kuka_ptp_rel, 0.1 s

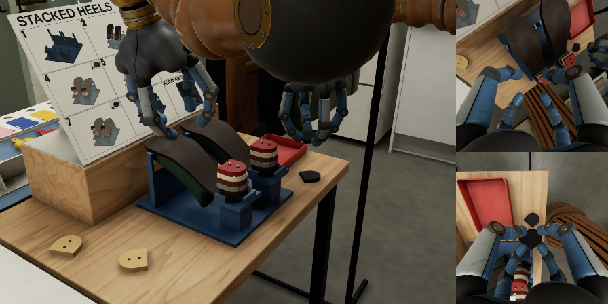R joints 11 -16 14 101 4 -85 -154, 361 -407 116, -1 1 -100, -63 78 1, 37, tips 0 -28 178, 28 0 179, 0 29 178, -29 0 178. L joints -30 8 0 91 17 -95 130, 500 -103 235, -10 -29 -95, 15 -95 27, 61, tips 0 40 179, 40 0 179, 0 -40 179, -40 0 179. Torso joints 801. Camera 59 504 529, 45 -78 -44, -87 -49 -1

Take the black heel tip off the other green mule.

R: PTP_REL {A1 -0.06, A2 0.32, A3 0.24, A4 -1.42, A5 -0.02, A6 1.07, A7 -0.44}
R: GRIP(22.2)
L: PTP_REL {A1 -0.85, A2 -0.31, A3 -0.95, A4 0.14, A5 -1.75, A6 0.01, A7 0.26}
L: GRIP(61.3)
